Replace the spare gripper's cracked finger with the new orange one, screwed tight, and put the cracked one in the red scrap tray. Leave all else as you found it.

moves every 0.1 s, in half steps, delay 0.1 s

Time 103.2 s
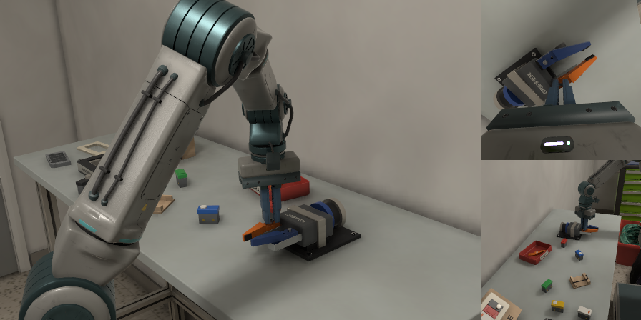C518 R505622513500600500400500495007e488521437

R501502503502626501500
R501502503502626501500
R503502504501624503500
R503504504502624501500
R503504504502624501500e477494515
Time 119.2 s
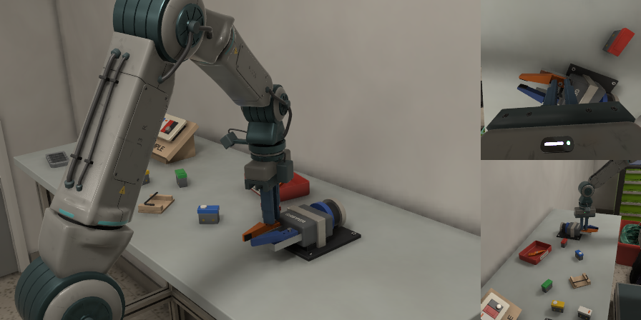C518 R506621513500600500537500593012e472516446

R498500499501376498500
R500500500499376497500e527508482
R500500500499376497500
R502500501498376499500
R500500500498376499500
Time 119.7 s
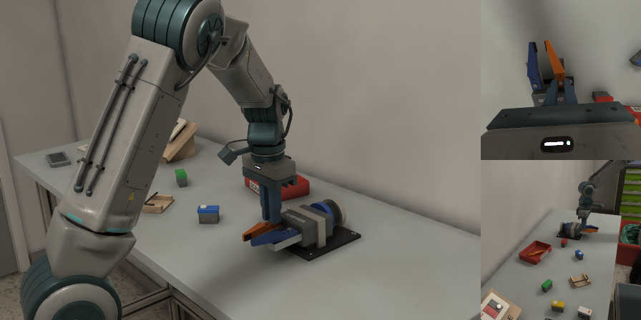C518 R505621513500600500434500575012e478517442

R500500500498374499500e537514481
R501500498499374497500
R501500498501376498500
R500500500498376499500e542520479
R500500500498376499500
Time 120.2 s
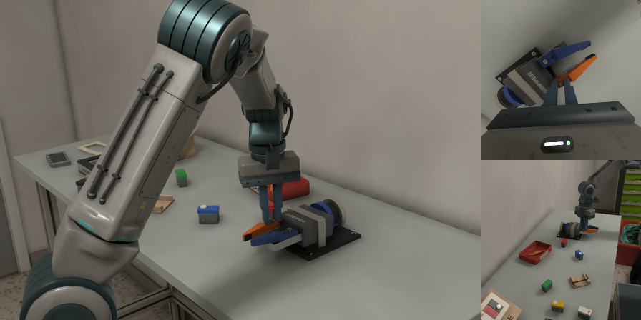C518 R505621513500600500403500474012e487520437

R502500501498376499500
R500500500501376498500e545530478
R500500500501376498500
R501500498499376497500
R500500500499376497500e549542482
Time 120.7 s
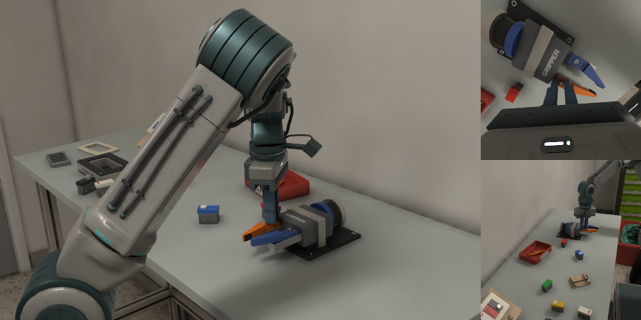C518 R505621513500600500481500402012e499528432

R500502500498376499500
R503504499498384499488
R500504500500424500500
R498502499500470500500
hold
